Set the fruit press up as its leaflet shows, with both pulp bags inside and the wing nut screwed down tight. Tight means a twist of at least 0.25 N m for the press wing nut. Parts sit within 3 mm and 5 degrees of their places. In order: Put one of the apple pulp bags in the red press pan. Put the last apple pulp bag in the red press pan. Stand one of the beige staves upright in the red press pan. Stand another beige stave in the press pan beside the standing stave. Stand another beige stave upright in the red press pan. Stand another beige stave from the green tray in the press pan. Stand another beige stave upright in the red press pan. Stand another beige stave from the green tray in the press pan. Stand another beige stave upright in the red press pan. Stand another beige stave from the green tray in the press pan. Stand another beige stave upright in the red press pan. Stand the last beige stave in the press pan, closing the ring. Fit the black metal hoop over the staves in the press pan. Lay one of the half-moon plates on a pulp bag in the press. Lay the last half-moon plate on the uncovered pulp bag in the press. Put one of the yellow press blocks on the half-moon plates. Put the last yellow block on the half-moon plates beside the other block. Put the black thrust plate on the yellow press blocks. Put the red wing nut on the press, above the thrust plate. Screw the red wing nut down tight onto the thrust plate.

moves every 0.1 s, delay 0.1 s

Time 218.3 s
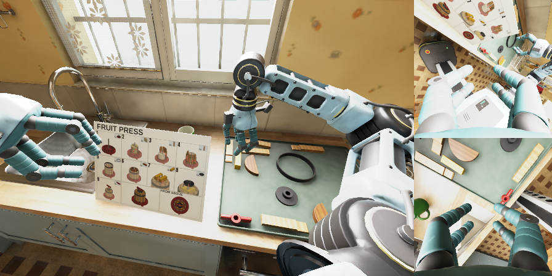C540 R525586347499600499536499407034t518474631i519525630m481525631r481476630e591551318 L445552302561578516566439545034t519525631i519475631m481475631r481525631e388530222 E466540

R552551561502518499500 L499500499
R552552561502518499500i500502501
R552552562502519499500
R552552562502519499500
R551551561502519499500
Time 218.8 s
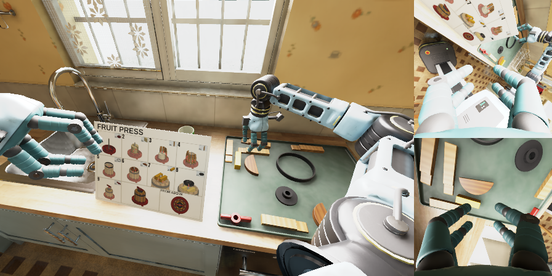C540 R545607372499600498512498401039t518472631i519528631m481528631r481473631e595555314 L445552303561578517566439544034t519525631i519475631m481475631r481525631e388530223 E466540

R549549558502518499500
R545545553503516499500
R536536542503513499500
R525525529503509499500
R514514516502506499500
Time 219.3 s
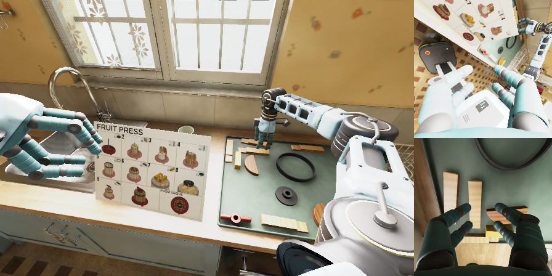C540 R563625394499600498490498401039t518472631i519528631m481528631r481473631e587559321 L445552303561578517566439544034t519525631i519475631m481475631r481525631e388530223 E466540

R506506507
hold
hold
hold
hold
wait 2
